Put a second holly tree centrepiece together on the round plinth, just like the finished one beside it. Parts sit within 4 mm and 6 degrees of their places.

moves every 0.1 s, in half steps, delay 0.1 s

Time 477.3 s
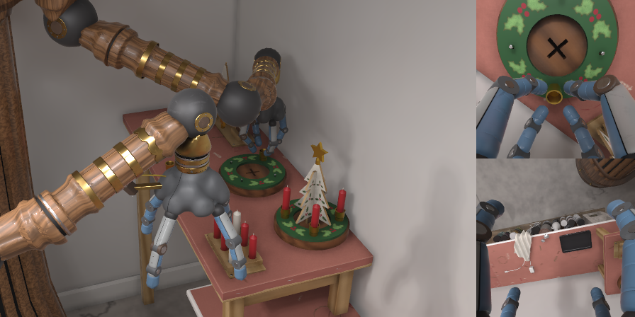C530 R485695506500600500557500582195t500390679i609500679m500609679r391500679e399666463 L528758720501600500407500463043t500531679i531500679m500469679r469500679e505674619

L405492515e496510500
L395506518e493524507
L395510518e493526511
L395510518e496524515
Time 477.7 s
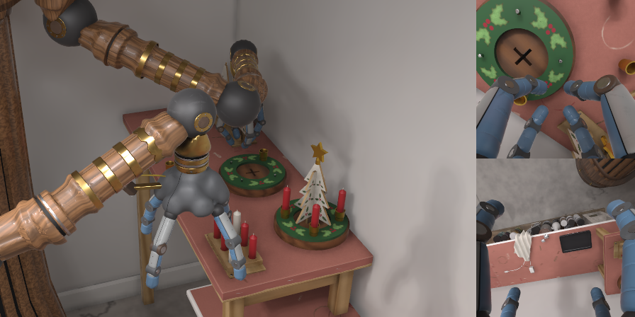C530 R485695506500600500557500582195t500390679i609500679m500609679r391500679e399665464 L509756723501600500407501463043t500531679i532500679m500469679r469500679e505675620

L395512518e494528521
L399512517e493532525
L407512514e493530523
L419512513e493528523
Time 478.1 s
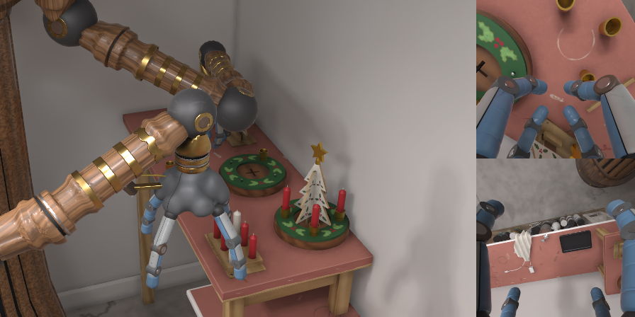C530 R485695506500600500557500582195t500390679i609500679m500609679r391500679e399665464 L486758727501600500407501463043t500531679i532500679m500469679r469500679e504681625

L435512511e494522519
L458518507
L484522502
L496516498
